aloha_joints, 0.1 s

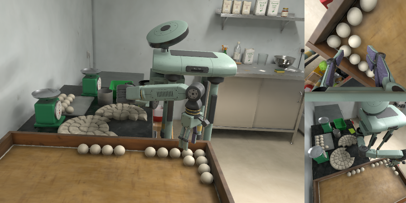R joints -65 112 -78 86 -68 103 21, 31 485 123, 1 -1 -100, 70 71 0, 64. Torso joints 618. Base. Camera 216 1521 717, -1 -93 -36, -100 -1 6
[-1.134, 1.951, -1.356, 1.507, -1.193, 1.801, 0.363, 0.53, 0.618, 0.000, 0.000, 0.000]

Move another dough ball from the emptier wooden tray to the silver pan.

[-1.148, 1.938, -1.375, 1.504, -1.215, 1.775, 0.370, 0.53, 0.618, 0.000, 0.000, 0.000]
